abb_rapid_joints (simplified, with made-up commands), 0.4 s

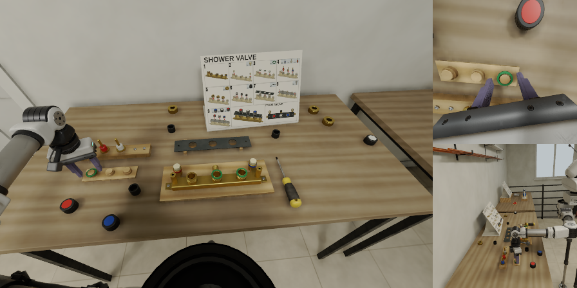R joints -86 90 89 87 89 91 162, 661 386 34, 0 0 -100, -30 95 0, 50. Torso joints 591. Base. Head -6 47. Camera 249 -8 562, 68 -7 -73, -10 -100 0
MoveAbsJ [-85.9,90.4,89.5,86.6,89.4,90.6,161.8], v10, fine, tool0;
g_MoveTo 50.4;
Set_torso [590.8];
Set_base [0.0,0.0,0.0];
Set_head [-5.7,46.9];

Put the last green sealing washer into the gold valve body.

MoveAbsJ [-85.9,90.0,89.9,86.7,89.8,90.1,161.7], v20, fine, tool0;
g_MoveTo 44.4;
Set_base [0.1,0.0,0.0];
